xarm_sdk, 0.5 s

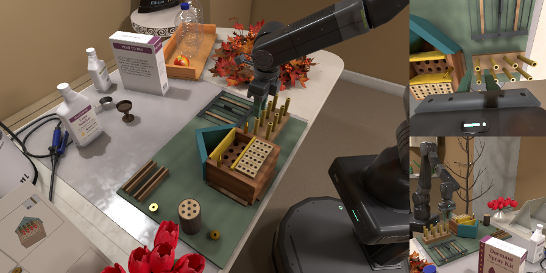R 409 -235 153, 0 1 -100, -62 -78 -1, 29. Camera 610 354 671, -3 -69 -73, -100 7 -2
arm.set_servo_cartesian([409.0, -234.8, 153.0, -179.7, 0.3, -38.4])
arm.set_gripper_position(227)

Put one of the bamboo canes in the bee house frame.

arm.set_servo_cartesian([409.3, -235.0, 142.6, -179.9, 0.2, -38.4])
